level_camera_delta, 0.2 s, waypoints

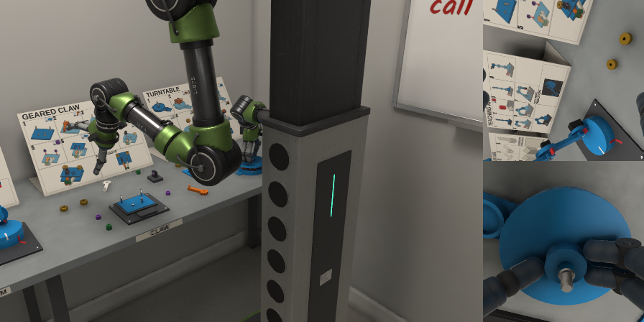R 33 652 1530, 0 100 0, -42 0 -91, 30, tips 0 -24 130, 12 24 130, -12 23 131. L -464 460 1177, -68 56 47, 46 83 -32, 126, tips 0 75 145, 12 -74 147, -12 -74 147. Base. Camera 692, 0 39 92, 100 1 0

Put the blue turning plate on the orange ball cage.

R500500500500500500506t500497500i500502500m500502500 L500500500 B500500500
